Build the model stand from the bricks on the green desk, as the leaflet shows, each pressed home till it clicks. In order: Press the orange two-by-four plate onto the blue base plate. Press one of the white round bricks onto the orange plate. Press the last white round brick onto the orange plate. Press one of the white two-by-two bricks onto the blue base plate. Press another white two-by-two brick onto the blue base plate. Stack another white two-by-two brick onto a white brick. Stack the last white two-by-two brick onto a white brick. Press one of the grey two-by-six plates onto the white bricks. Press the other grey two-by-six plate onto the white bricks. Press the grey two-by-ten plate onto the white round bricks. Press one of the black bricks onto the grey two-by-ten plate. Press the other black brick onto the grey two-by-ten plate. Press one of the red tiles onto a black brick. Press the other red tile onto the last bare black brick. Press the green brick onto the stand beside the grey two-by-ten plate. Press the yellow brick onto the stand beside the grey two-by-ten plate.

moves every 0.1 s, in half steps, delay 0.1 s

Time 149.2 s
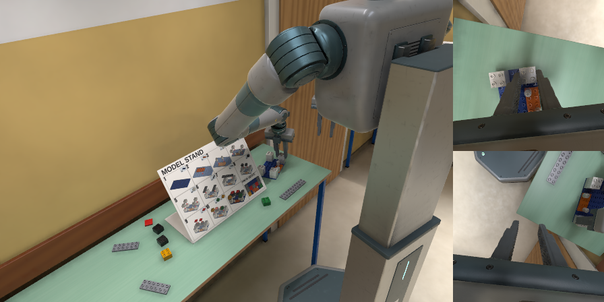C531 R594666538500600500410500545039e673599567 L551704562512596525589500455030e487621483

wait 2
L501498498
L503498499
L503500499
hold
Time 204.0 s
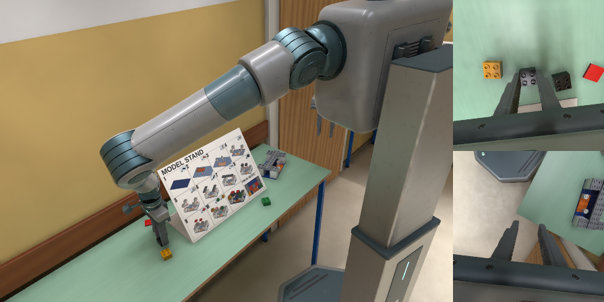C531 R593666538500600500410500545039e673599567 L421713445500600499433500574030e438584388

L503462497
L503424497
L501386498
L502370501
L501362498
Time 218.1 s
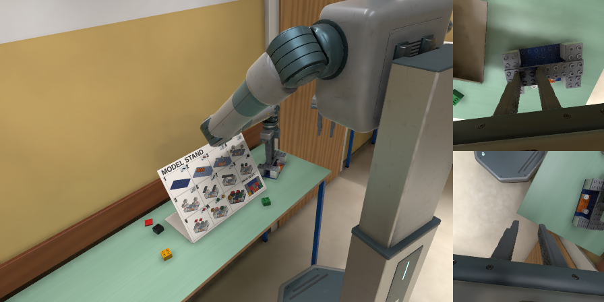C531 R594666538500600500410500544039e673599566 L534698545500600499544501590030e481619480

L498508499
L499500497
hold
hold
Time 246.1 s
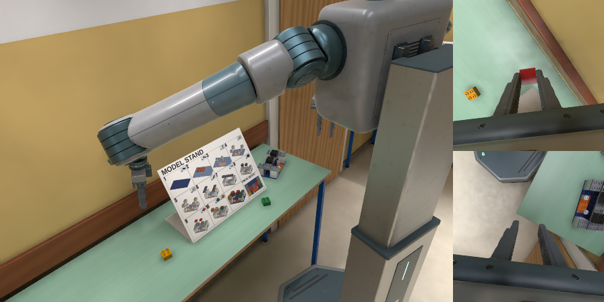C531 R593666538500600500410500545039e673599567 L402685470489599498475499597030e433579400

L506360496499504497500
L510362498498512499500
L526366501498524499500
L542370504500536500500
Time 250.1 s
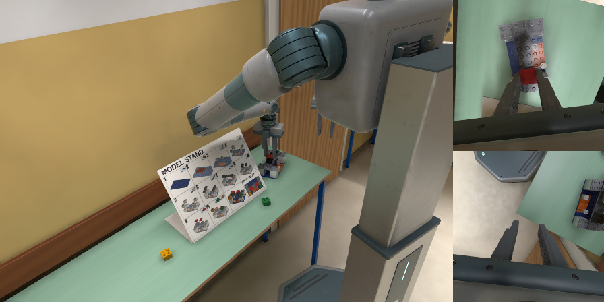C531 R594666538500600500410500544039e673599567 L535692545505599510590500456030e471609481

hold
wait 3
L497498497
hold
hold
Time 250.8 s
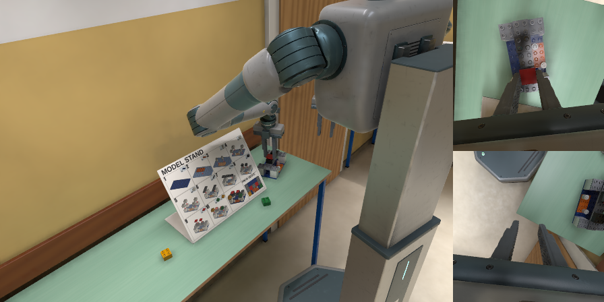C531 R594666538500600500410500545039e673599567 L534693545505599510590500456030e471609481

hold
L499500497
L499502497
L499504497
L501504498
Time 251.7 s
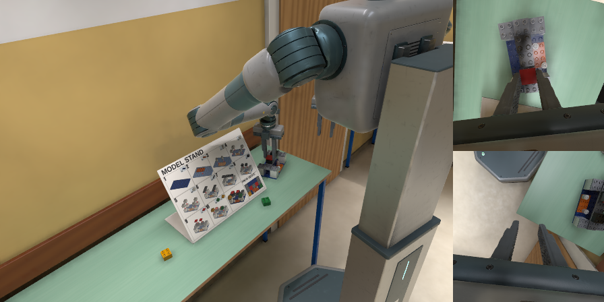C531 R594666538500600500410500545039e673599567 L534694545505599510590500456030e471610481

L500516496
L502520496
hold
hold
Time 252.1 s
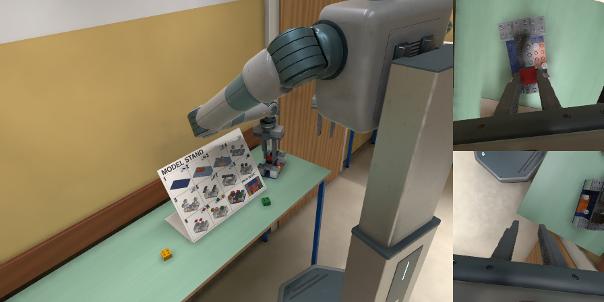C531 R594666538500600500410500544039e673599567 L534695545505599510590500456030e471610481

L502508496
L502502496
L502500496
hold
hold
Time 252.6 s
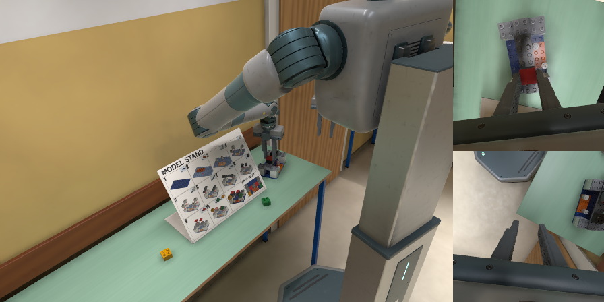C531 R594666538500600500410500544039e673599567 L534695545505599510590500456030e471610481

L502500496
hold
L502500496500500500514
L501500498500500500508
hold
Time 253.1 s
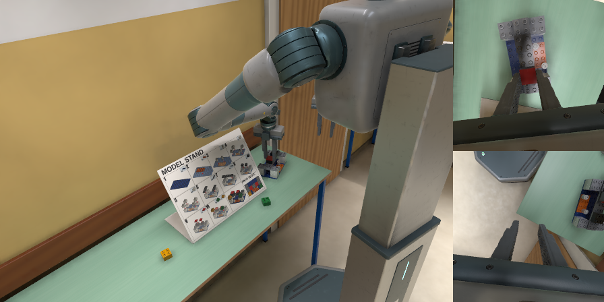C531 R594666538500600500410500545039e673599567 L535695545505599510590500456036e471610481

hold
L499496497500502500500
L498486499500510500500
L497478501500522500500
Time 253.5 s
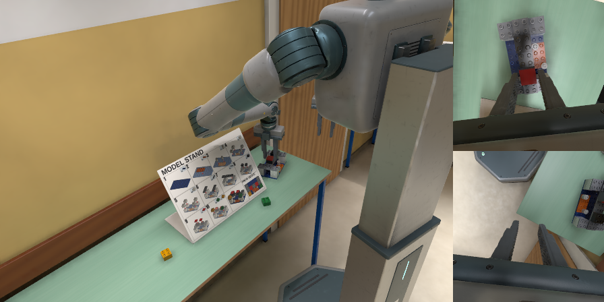C531 R594666538500600500410500545039e673599567 L535695545505599509589500455038e471610481

L497472507499532502500
L497476512499540502509
L493480519497546501500
L489486524497548501500
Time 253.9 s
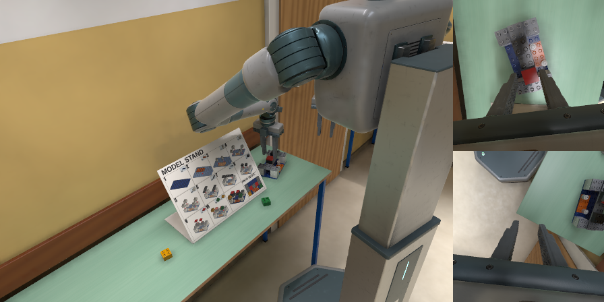C531 R594666538500600500410500545039e673599567 L534691547505600508579501439047e470607484

L486490531497548501500
L487492534499546502500
L485494533499546502500
L481494531499546502500
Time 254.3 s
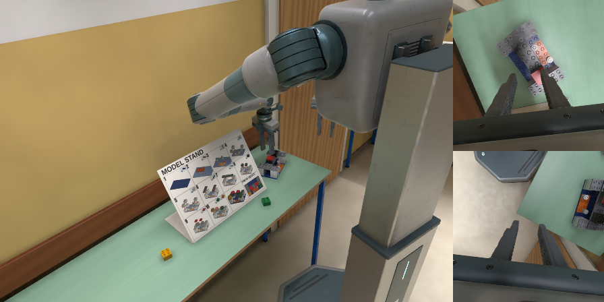C531 R594666538500600500410500545039e673599567 L532690553507600505558500419047e471601489

L479498532499548502500
L477500536499548502500
L476502533499548502500
L473504529501546503500
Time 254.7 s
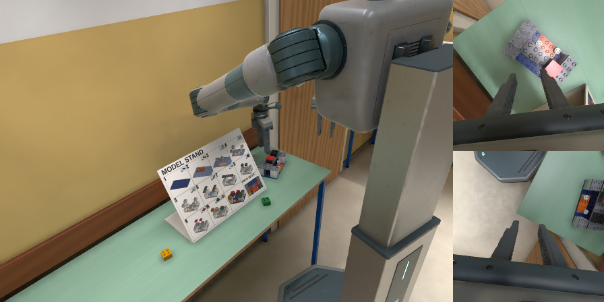C531 R594666538500600500410500545039e673599567 L529690559507600502533500406047e473597493

L472504527501546503500
L471508524501546503500
L468508521501548503500
L463510518501548503500
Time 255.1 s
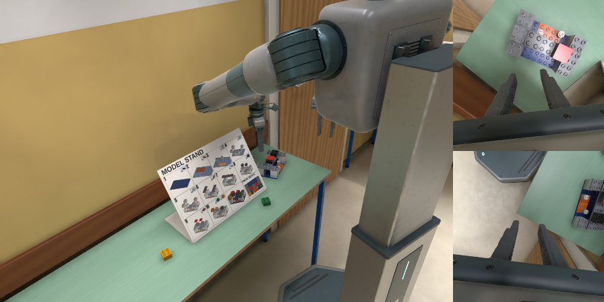C531 R594666538500600500410500545039e673599567 L524691564505600500505500400047e475595497

L461510513501548503500
L461512508501546503500
L461516504501546503500
L460518501501546503500
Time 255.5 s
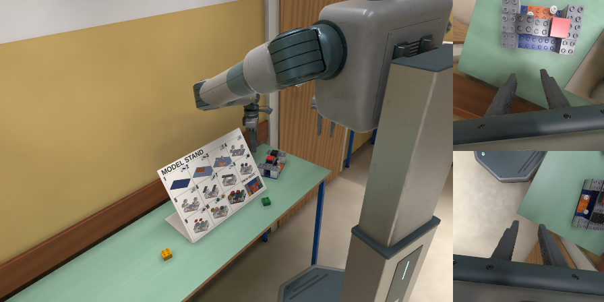C531 R594666538500600500410500545039e673599567 L517693566504600499477500403047e476593498

L458518500501546503500
L456518500502548501500
L457518498502548501500
L460520495502548501500
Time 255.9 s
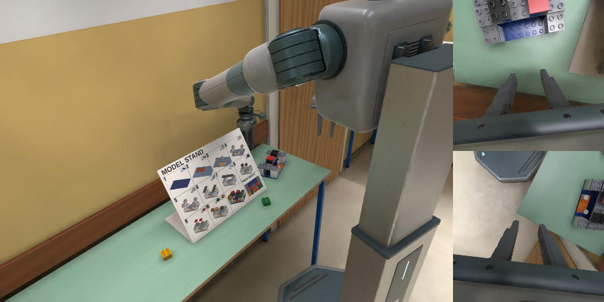C531 R594666538500600500410500545039e673599567 L510697567503600499450500413047e475593498

L463522494501546503500
L465522495501546503500
L470522497503546503500
L475522497504546502500
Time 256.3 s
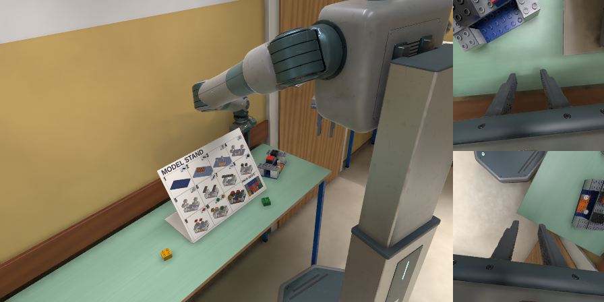C531 R594666538500600500410500545039e673599567 L504701567501600499428500431047e475594497

L482524496504546502500
L488524497502542501500
L495516497502528501500
hold
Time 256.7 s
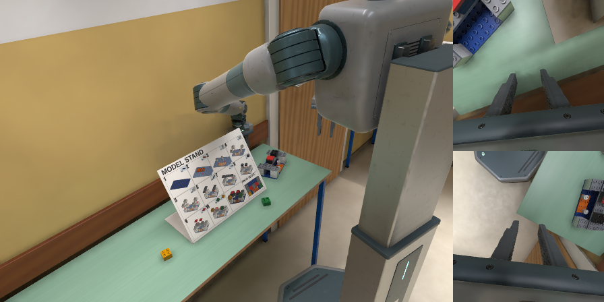C531 R594666538500600500410500545039e673599567 L501705566500600500412500452047e475595497

hold
hold
L490514498500502500500
L478528496
L463532485
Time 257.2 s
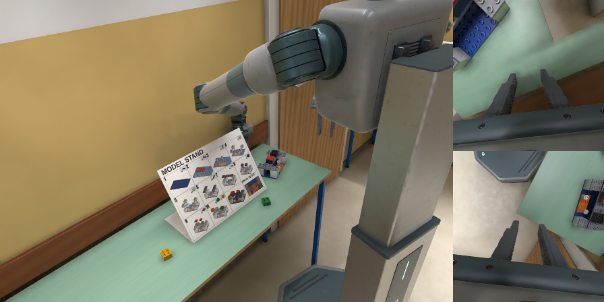C531 R594666538500600500410500545039e673599567 L500706567500600500411500455047e476596497

L454524472
L445512461
L445504452
L445500448
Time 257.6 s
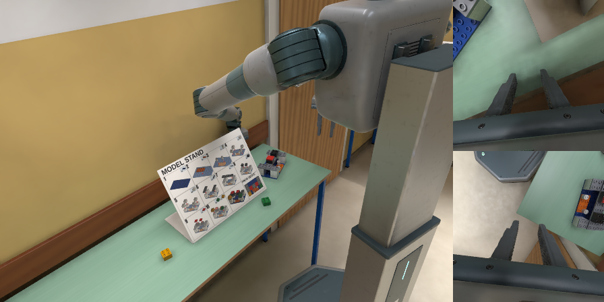C531 R594666538500600500410500545039e673599567 L493711563500600500410500456047e474598493

L446498444
L446500444
L448500445
L448500445
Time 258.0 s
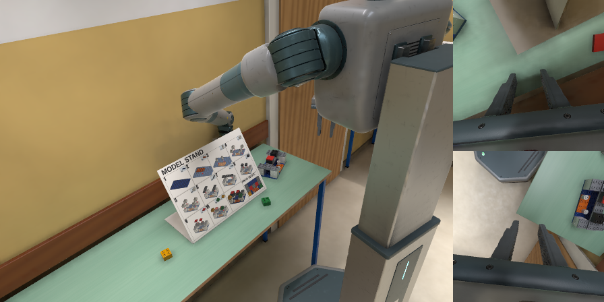C531 R594666538500600500410500545039e674599567 L484712555500600500410500456047e464597486

L447498447
L448500445
L448500445
L446502444
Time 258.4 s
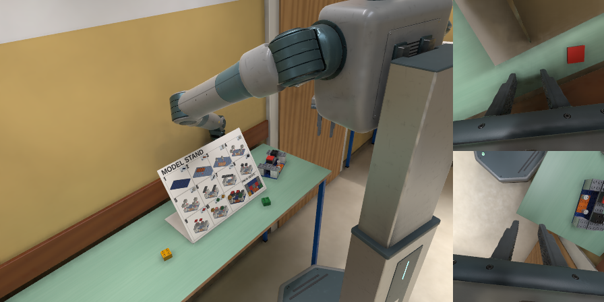C531 R594666538500600500410500545039e674599567 L474712546500600500410500456047e457596478

L445500444
L446498444
L451496449
L455498455
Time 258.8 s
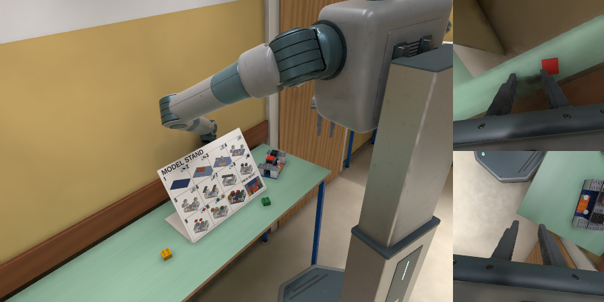C531 R594666538500600500410500545039e674599567 L465712536500600500410500456047e450594469

L462500463
L475500473
hold
hold
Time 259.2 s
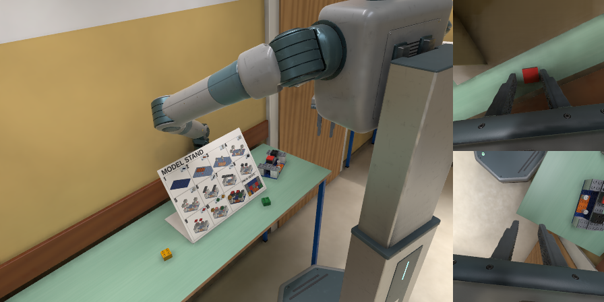C531 R594666538500600500410500545039e674599567 L458712530500600500410501456047e446593463

hold
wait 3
L502498501
hold
hold
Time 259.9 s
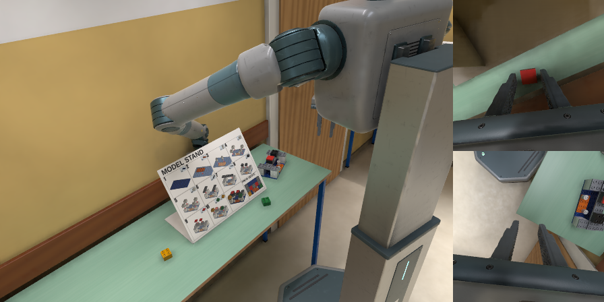C531 R594666538500600500410500545039e673599567 L457712529500600500410500456047e446593462

hold
L501502498
L501508498
L501510498
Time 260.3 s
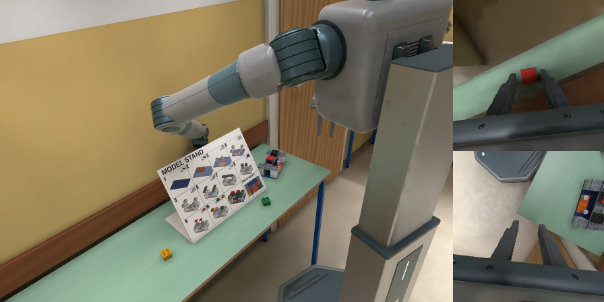C531 R594666538500600500410500545039e673599567 L457713530500600500410500456047e446593463

L501508498
hold
L501500498
hold
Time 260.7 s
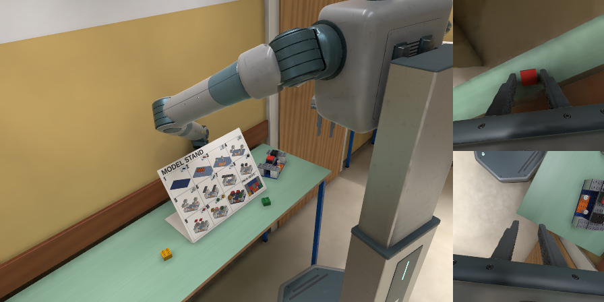C531 R594666538500600500410500545039e673599567 L457714530500600500410500456047e447594463

L501498498500500500460
L501498498500500500460
L501498498500500500460
L501498498500500500490
L501498498500500500490
L501498498500500500490
hold
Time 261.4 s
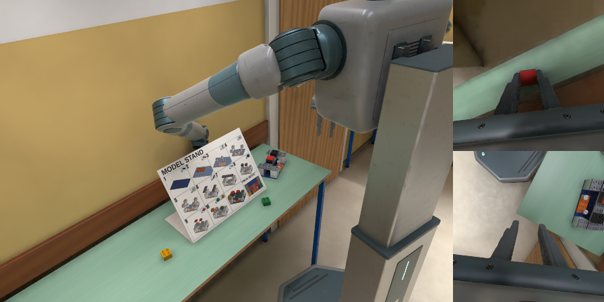C531 R594666538500600500410500545039e673599567 L457714529501600500410500456030e447594463

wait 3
L508490506
L519484516
L534482531
L546488543
L555492552
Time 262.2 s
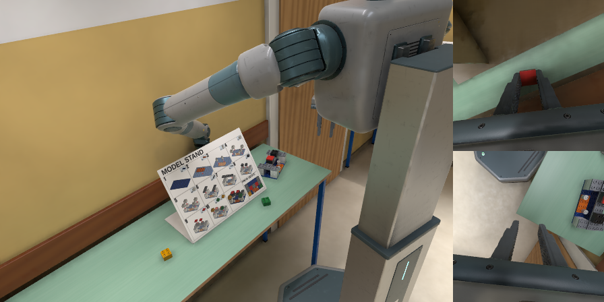C531 R594666538500600500410500545039e673599567 L460713532501600500410501456030e448593465

L558494555
L561496555
L562498553
L561498550
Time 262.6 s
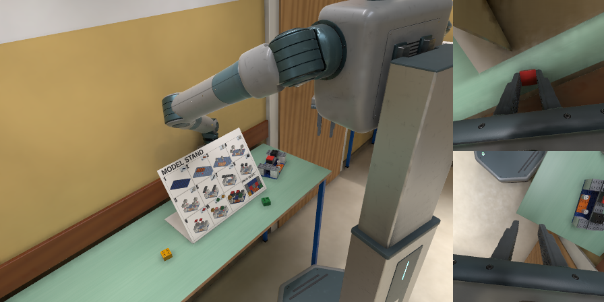C531 R594666538500600500410500545039e673599567 L470712541501600500410500456030e454595474

L561500550502500501500
L560500552
L559498554
L558498555
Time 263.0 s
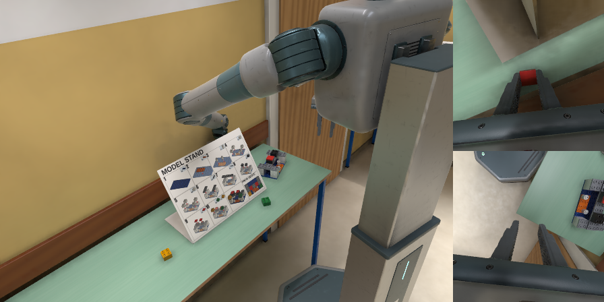C531 R594666538500600500410500544039e673599567 L480712551500600500410500456030e461597482

L556498555
L556500555
L553498551
L556490546
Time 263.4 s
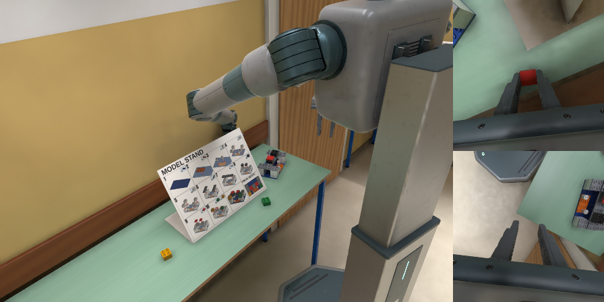C531 R594666538500600500410500545039e673599567 L490712561500600500410500456031e471599491

L558476536
L556456522
L549438507500498500500
L544422496500486500500
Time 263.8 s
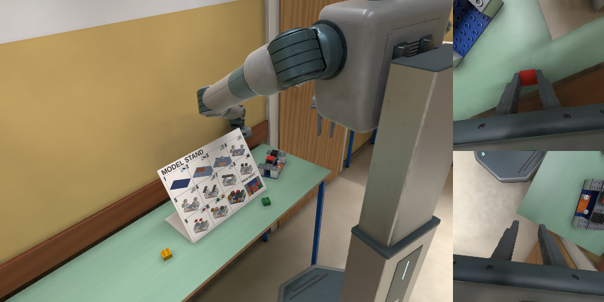C531 R594666538500600500410500544039e673599567 L500709568500600500410500456031e478598497

L549414490500474500500
L568422485500462500500e489460515
L591434480498456499500
L606452476498454499500
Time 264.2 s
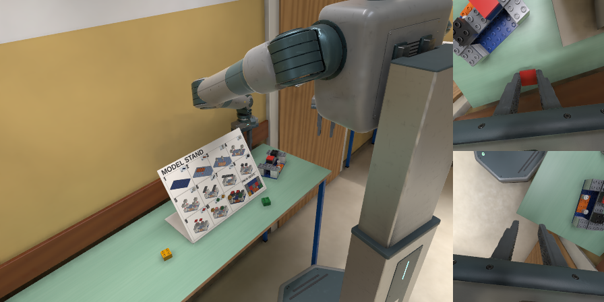C531 R594666538500600500410500544039e673599567 L509696567500600501417500445031e474591498

L615464476499454497500
L616476474501454498500
L609488473501454498500
L594502473500456500500
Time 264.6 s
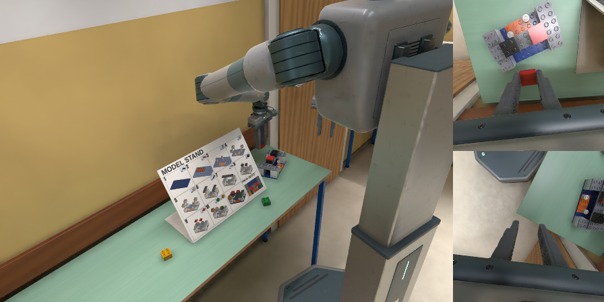C531 R594666538500600500410500545039e673599567 L528689563500600501435500424031e478589502

L572516478500462500500
L542520484498474499500
L517518492
L502512496
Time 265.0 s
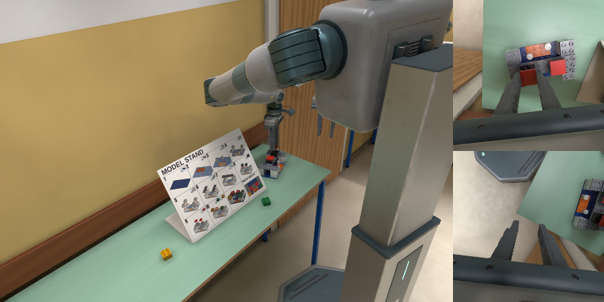C531 R594666538500600500410500544039e673599567 L542691560500600500454500411031e485594504

L499510497
hold
hold
L499498497
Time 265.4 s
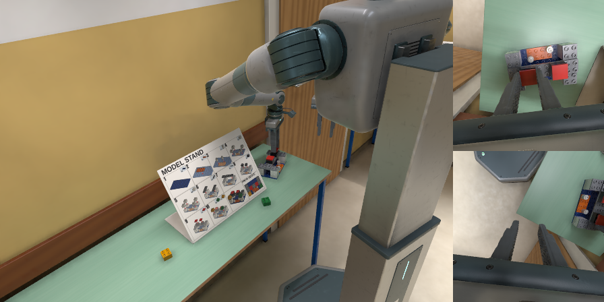C531 R594666538500600500410500545039e673599567 L542693560500600500456500410031e486595504

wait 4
L497498497
hold
hold
hold
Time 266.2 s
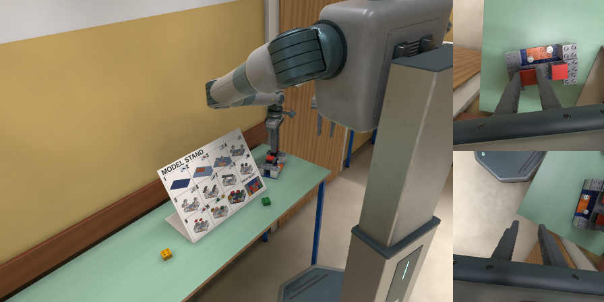C531 R594666538500600500410500545039e673599567 L542693560500600500456500410031e485595504

L499498497
L498500499
L498502499
L501506498
L502506496
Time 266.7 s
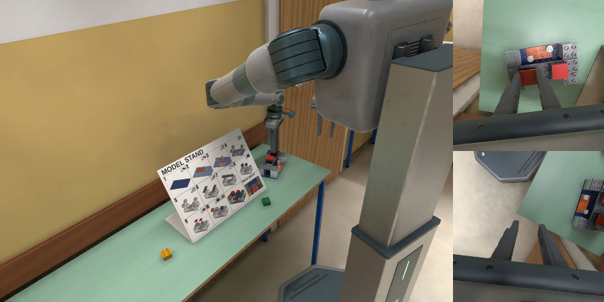C531 R594666538500600500410500545039e673599567 L542693560500600500456500410031e485595504

L500508496
L499508497502498501500
L498510499
L496516498
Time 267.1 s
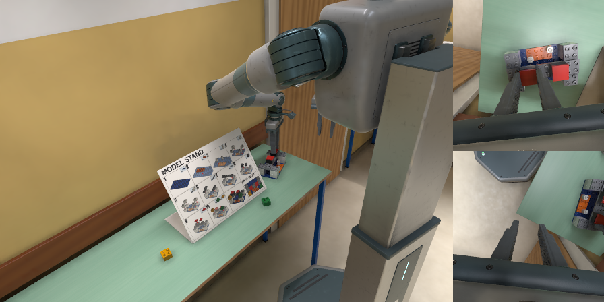C531 R594666538500600500410500545039e673599567 L542694560500600500456500410031e486596503

L497520497
L497520497
L497514497500500500500
L497508497
L498502495
